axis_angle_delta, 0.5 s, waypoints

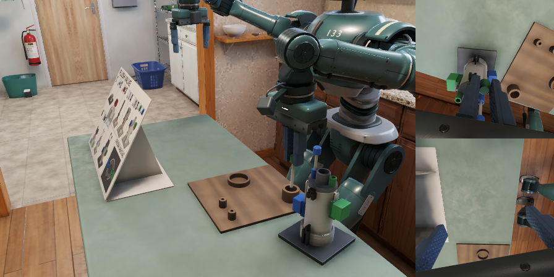R 473 -219 333, 0 1 -100, -97 -24 0, 110. L 502 429 223, -6 -2 -100, 15 -99 1, 15. Base. Camera 887 956 546, -34 -85 -40, -93 38 -3

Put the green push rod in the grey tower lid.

right position: 0.0 0.0 0.0
left position: -7.7 2.4 3.0; rotation: 0.05 0.71 0.70 2.5; gripper: 0.0
base: 0.0 0.0 0.0
